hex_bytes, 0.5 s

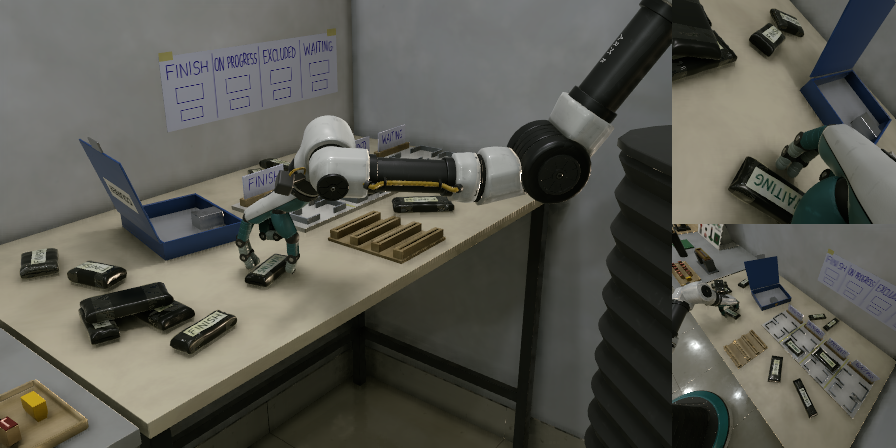R -118 451 988, 1 100 0, -90 1 43, 54, tips 15 12 124, 24 81 125, 7 81 125, -10 40 66, -21 39 60. Base. Camera 476, -1 37 93, 100 3 0

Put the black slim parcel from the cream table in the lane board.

7FB7FF82480080080089A7FF83F8008017BF8028007C17FF800800800800800800800800800
